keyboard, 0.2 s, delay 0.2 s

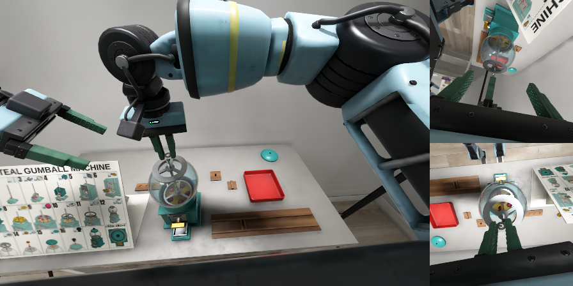R -117 254 243, -1 100 0, -98 -1 -21, 15. L -262 204 223, 65 74 17, -25 0 97, 99. Base. Camera 575, 0 67 74, 100 0 0

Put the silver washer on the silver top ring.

R> a1 f3 s1 x5
